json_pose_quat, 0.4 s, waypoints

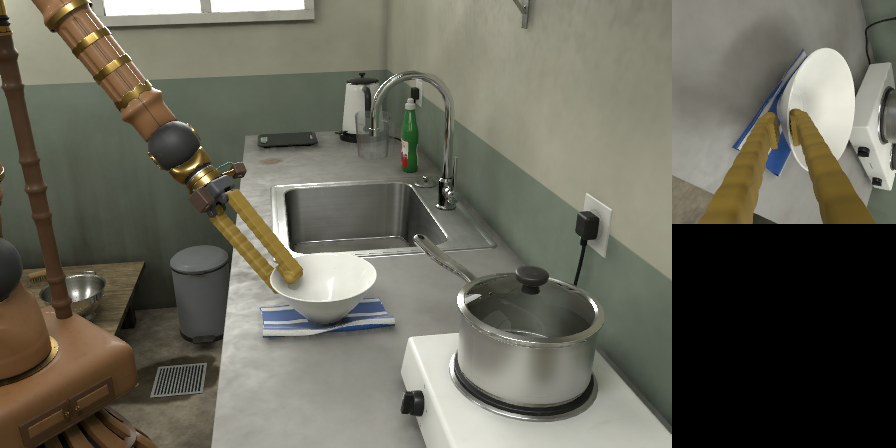R 616 291 66, 70 13 -70, 69 13 72, 14. Camera 1326 -423 578, -59 72 -38, 78 62 -3
{"arm": {"position": [0.616, 0.291, 0.066], "rotation": [0.248, 0.588, 0.709, 0.300], "gripper": 0.014}}

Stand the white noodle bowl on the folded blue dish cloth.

{"arm": {"position": [0.616, 0.292, 0.066], "gripper": 0.040}}
